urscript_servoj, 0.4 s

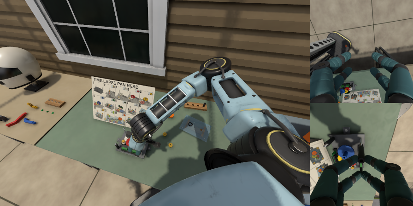R joints 90 39 -114 131 -118 64 145, 340 -62 139, 17 16 -97, -70 72 0, 8, tips 19 -12 131, 19 13 131, -19 6 128, -19 -6 128. L joints 95 120 -67 126 -75 113 44, 236 473 371, 0 0 -100, 82 57 0, 40, tips 19 28 131, 19 -28 131, -19 -28 131, -19 27 131. Torso joints 797. Base. Head -30 48. Camera 120 -38 676, 58 -34 -74, -50 -87 0
servoj([1.5794, 0.6742, -1.9973, 2.2937, -2.0606, 1.1115, 2.5387]) # right
rq_move(236) # right
set_thumb([0.019, -0.012, 0.131]) # right
set_index([0.019, 0.013, 0.131]) # right
set_middle([-0.019, 0.006, 0.128]) # right
set_ring([-0.019, -0.006, 0.128]) # right
servoj([1.6566, 2.0932, -1.1736, 2.2026, -1.3144, 1.9683, 0.7632]) # left
rq_move(164) # left
set_thumb([0.019, 0.028, 0.131]) # left
set_index([0.019, -0.028, 0.131]) # left
set_middle([-0.019, -0.028, 0.131]) # left
set_ring([-0.019, 0.027, 0.131]) # left
set_torso([0.797])
set_base([0.000, 0.000, 0.0000])
set_head([-0.5237, 0.8380])

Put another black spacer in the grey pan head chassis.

servoj([1.5628, 0.6742, -2.0086, 2.2790, -2.0817, 1.0996, 2.5344]) # right
rq_move(255) # right
set_thumb([0.019, -0.004, 0.128]) # right
set_index([0.019, -0.001, 0.125]) # right
set_middle([-0.019, 0.000, 0.126]) # right
set_ring([-0.019, 0.001, 0.125]) # right
rq_move(163) # left
set_ring([-0.019, 0.029, 0.131]) # left
